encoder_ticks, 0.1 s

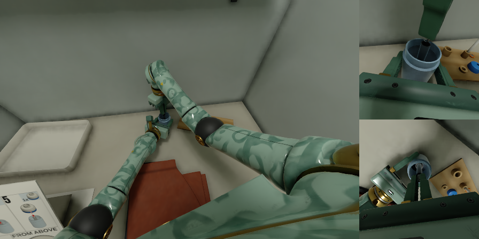R joints 53 -5 -15 62 134 140 113, 574 -134 117, 0 0 -100, 48 -88 0, 6. L joints 33 -11 -40 50 46 -8 147, 578 -140 41, 70 -65 -30, -68 -74 0, 63. Torso joints 368. Base. Camera 126 -30 600, 58 -25 -77, -39 -92 0
2648,1993,1881,2758,3569,3643,3337,6,2422,1921,1589,2620,2566,1962,3721,63,368,0,0,2048

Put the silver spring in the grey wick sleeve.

2643,1990,1889,2753,3570,3627,3341,0,2422,1921,1588,2619,2566,1962,3721,53,368,0,0,2048
